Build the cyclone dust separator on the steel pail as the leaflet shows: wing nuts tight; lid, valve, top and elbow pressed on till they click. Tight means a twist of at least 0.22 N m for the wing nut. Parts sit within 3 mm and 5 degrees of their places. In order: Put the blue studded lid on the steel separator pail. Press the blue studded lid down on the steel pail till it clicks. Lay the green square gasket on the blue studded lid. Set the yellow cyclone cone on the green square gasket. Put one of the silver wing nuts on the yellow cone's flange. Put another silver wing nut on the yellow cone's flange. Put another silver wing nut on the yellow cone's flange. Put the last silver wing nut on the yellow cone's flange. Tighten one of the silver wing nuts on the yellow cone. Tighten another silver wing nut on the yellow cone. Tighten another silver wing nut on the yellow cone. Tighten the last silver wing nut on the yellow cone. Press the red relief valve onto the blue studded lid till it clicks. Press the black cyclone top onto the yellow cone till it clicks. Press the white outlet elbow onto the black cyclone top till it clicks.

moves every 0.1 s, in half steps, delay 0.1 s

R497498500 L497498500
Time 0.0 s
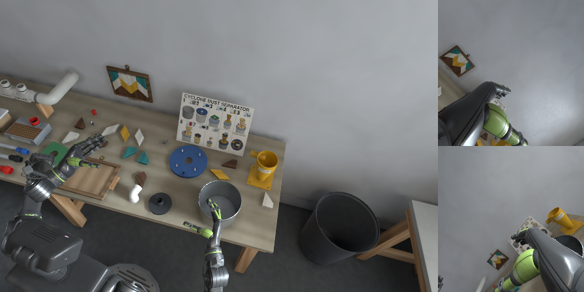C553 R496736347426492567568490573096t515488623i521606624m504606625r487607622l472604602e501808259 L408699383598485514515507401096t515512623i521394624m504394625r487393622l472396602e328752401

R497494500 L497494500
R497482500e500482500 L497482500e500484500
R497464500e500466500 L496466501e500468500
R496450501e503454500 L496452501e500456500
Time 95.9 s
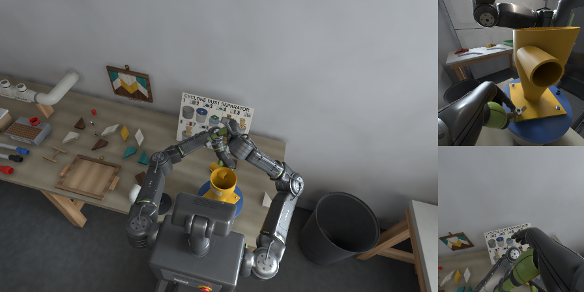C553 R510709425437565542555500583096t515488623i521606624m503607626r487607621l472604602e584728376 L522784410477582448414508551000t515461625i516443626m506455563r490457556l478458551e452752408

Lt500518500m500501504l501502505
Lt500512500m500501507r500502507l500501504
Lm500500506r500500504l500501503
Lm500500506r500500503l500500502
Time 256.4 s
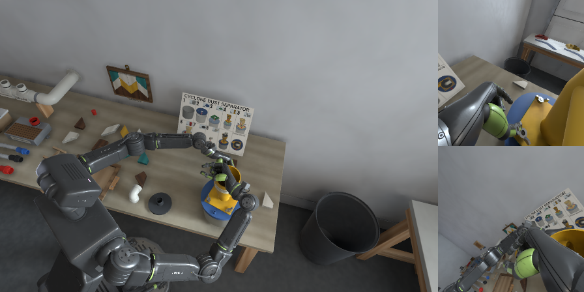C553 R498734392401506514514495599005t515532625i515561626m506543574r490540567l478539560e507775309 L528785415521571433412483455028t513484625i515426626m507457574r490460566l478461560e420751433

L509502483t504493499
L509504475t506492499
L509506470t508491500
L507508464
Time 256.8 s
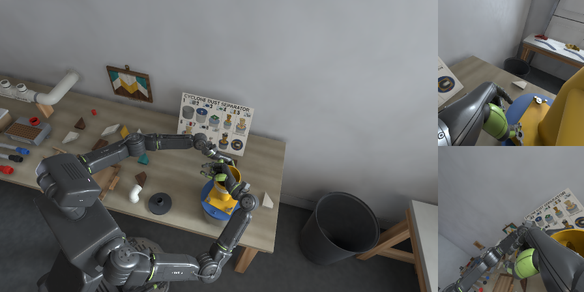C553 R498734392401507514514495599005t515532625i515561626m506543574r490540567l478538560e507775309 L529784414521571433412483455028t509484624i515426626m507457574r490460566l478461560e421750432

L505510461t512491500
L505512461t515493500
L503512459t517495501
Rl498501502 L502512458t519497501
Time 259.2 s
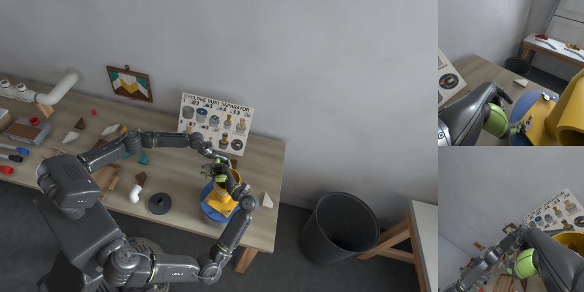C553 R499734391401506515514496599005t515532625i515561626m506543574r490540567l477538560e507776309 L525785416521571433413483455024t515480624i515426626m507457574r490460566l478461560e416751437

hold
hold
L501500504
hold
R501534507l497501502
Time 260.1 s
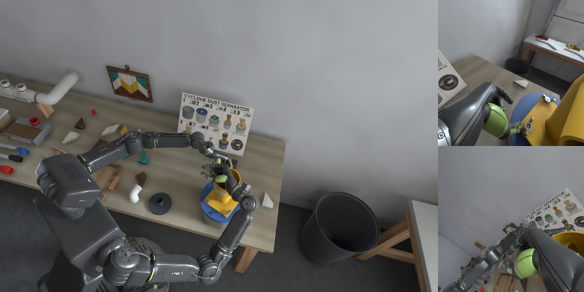C553 R499734391401506514514495599005t515532625i515561626m506543574r490540567l477539560e507776308 L526785416521571433413483455024t515481624i515426626m507457574r490460566l478461560e418751436

Rl498501502
R504536505l497501502
Rl498501502
Rl498501502 L504500499
L517500492
L527500486
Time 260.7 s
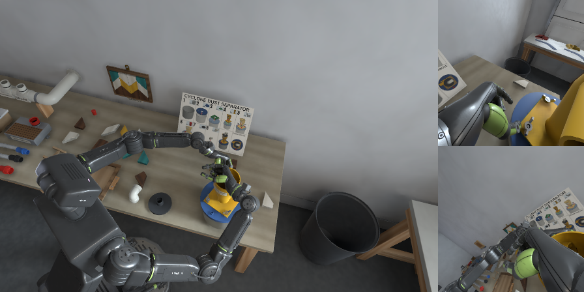C553 R499734390401506513513495599005t515532625i515561626m506543574r490540567l477539561e507776308 L526785416521571433413483455024t515481624i515426626m507457574r490460566l478461560e418751435

L526500485
Rl498500501 L517500486e516486485
Rl499500501 L510500487e508486494
Rl498500501 L508502484e505488496
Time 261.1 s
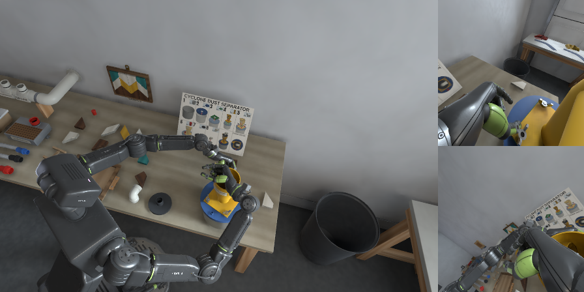C553 R499734390401506513513495599005t515532625i515561626m506543574r490540567l477539561e507776309 L530785413521571433412483455024t515481624i515426626m507457574r490460566l478461560e422750430

Rl499500501 L507502479e506498495
Rl498500501 L505502478e503500498
L501502476
L497500477t502502501
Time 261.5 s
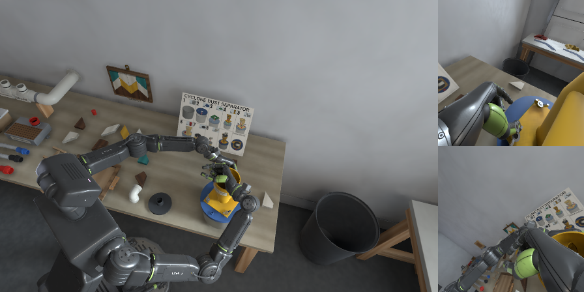C553 R499734391401506513513495599005t515532625i515561626m506543574r490540567l478538560e507776309 L531785409521571433413483454023t514479624i515426626m507457574r490460566l478461560e423748430

Rl498501502 L496500482t502503501
Rl497501502 L495500484
Rl498501502 L493500485t503505501
Rl498500502 L489502489t502506500
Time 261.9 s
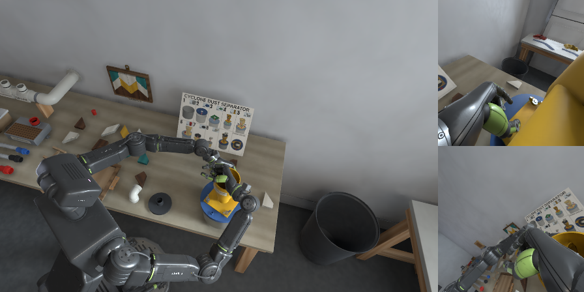C553 R499734391401506513513495599005t515532625i515561626m506543574r490540567l478539560e507776309 L531785405521571433413483455021t515478624i515426626m507457574r490460566l478461560e422748431

L485504494t500506500
L485502497
L487502503t498504500
L487502510t497502500
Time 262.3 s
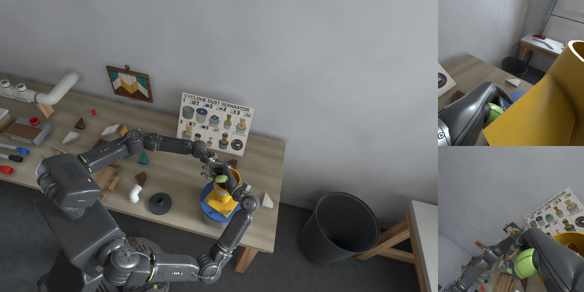C553 R499734390401506513513495599005t515532625i515561626m506543574r490540567l478538560e507776309 L528785403521571433413483455026t518482625i515426626m507457574r490460566l478461560e420748434

Rl498501501 L487502513t497501500
L487502516t496499500
L488502520t496497500
L489500521t498496500
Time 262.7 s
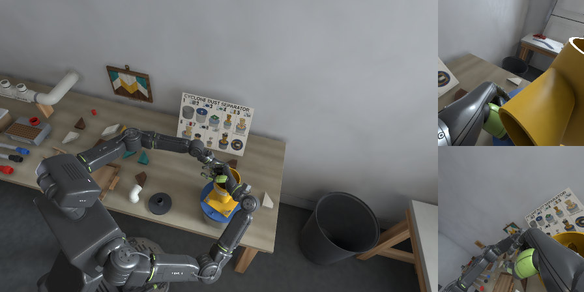C553 R499734390401506513513495599005t515532625i515561626m506543574r490540567l478539560e507776309 L524785405521571433413483454029t516486625i515426626m507457574r490460566l478461560e417748437

L493500521t501497500
L499500521
L503500520
Rl498500501 L506498518
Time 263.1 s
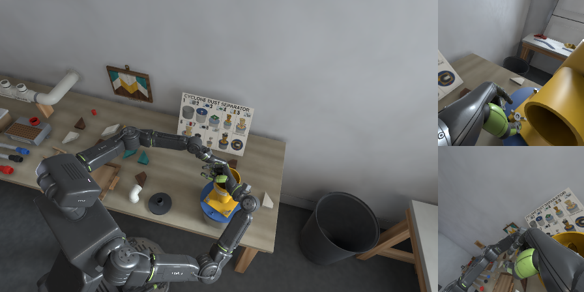C553 R499734390401506513513495599005t515532625i515561626m506543574r490540567l478539560e507776309 L523785410521571433413483455025t514481625i515426626m507457574r490460566l478461560e415749439

Rl499500501 L511500514
Rl498500501 L516500513
Rl498500501 L518500514
L519498511
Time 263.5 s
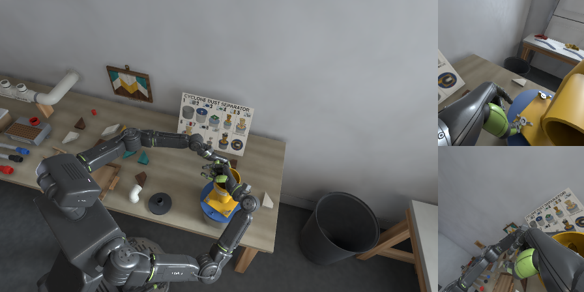C553 R499734390401506513513495599005t515532625i515561626m506543574r490540567l479539560e507776309 L524785413521571433413483455025t515481625i515426626m507457574r490460566l478461560e416749437

Rl498500502 L522500505
Rl497500502 L523500500
Rl498500502 L521502494t501497500
Rl498500501 L517502489t502496499
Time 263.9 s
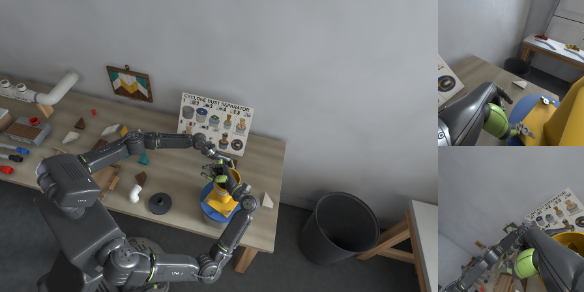C553 R499734390401506513513495599005t515532625i515561626m506543574r490540567l478538560e507776309 L528785415521571433412483455028t514484625i515426626m507457574r490460566l478461560e421749433

Rl499501501 L513502484t502495499
Rl497501501 L509502483t503494499
Rl498501502 L510502480
Rl497500502 L508502478t504496500
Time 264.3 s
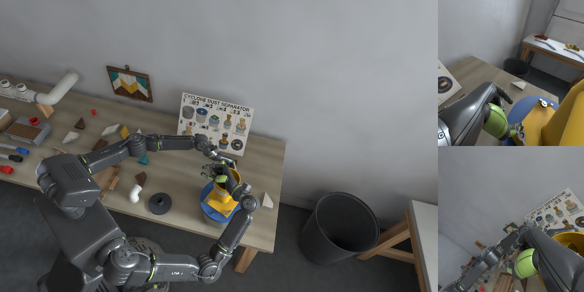C553 R499734391401506513513495599005t515532625i515561626m506543574r490540567l478539560e507776309 L531785412521571433412483455025t513481624i515426626m507457574r490460566l478461560e423749430

Rl498500502 L506502482
Lt504501501
Lt503503501
hold
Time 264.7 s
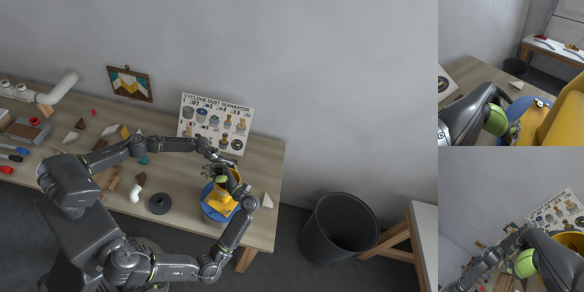C553 R499734390401506513513495599005t515532625i515561626m506543574r490540567l478538560e507776309 L532785409521571433412483455020t515476624i515426626m507457574r490460566l478461560e423749429

Lt502504501
L502500499t502505501
hold
Lt501505500
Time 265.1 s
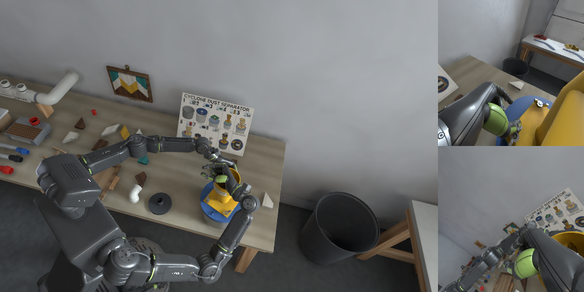C553 R499734390401506513513495599005t515532625i515561626m506543574r490540567l478538560e507776309 L532785409521571433412483455021t516478624i515426626m507457574r490460566l478461560e423749429

Rl498501502 Lt501505500
Rl497501502 Lt501505500
Rl498501502 Lt501505500
Rl498501501 Lt501505500
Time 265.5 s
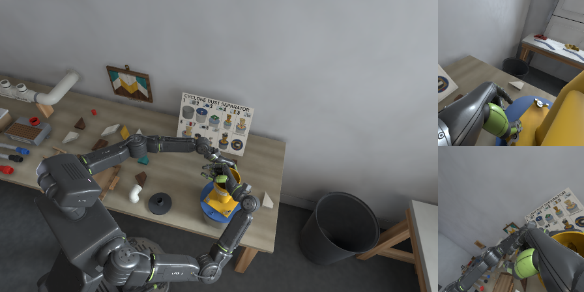C553 R499734390401506513513495599005t515532625i515561626m506543574r490540567l478538560e507776309 L532786409521571433413483455023t516479624i515426626m507457574r490460566l478461560e423749429

Lt500505501
hold
L500500497t500505501
Rl498500502 L498500491e497490505
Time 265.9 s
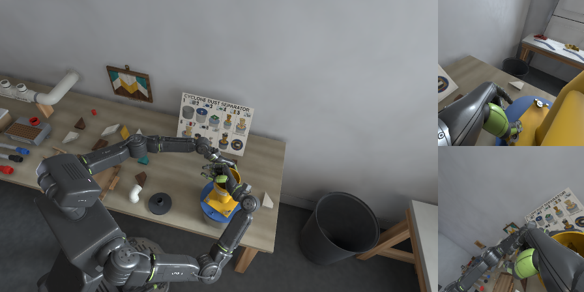C553 R499734390401506513513495599005t515532625i515561626m506543574r490540567l478539560e507776309 L532785409521571433413483455024t516480625i515426626m507457574r490460566l478461560e423749429

L498500484t499504500e495490507
L498500484
L498500484
L494500487t501504500
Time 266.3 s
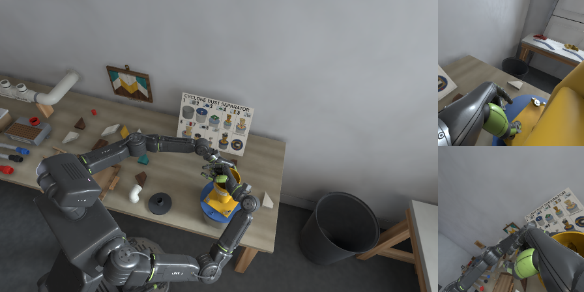C553 R499734390401506513513495599005t515532625i515561626m506543574r490540567l478539560e507776308 L531785407521571433413483455025t514481625i515426626m507457574r490460566l478461560e423748430

L494500487
L493502491
L489502493
L486502496
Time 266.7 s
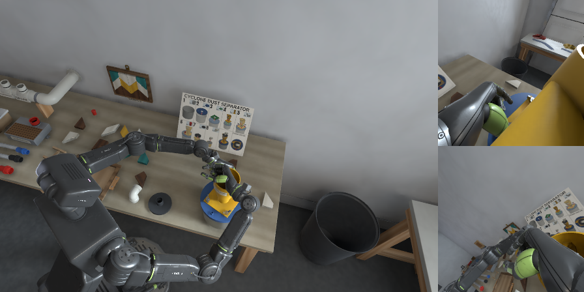C553 R499734390401506513513495599005t515532625i515561626m506543574r490540567l478539560e507776309 L530785404521571433413483455025t516482625i515426626m507457574r490460566l478461560e422748432

Rl499500502 L488502497t498502500
Rl498500502 L490502503
Rl498500502 L491502507
Rl497500501 Lt497499500
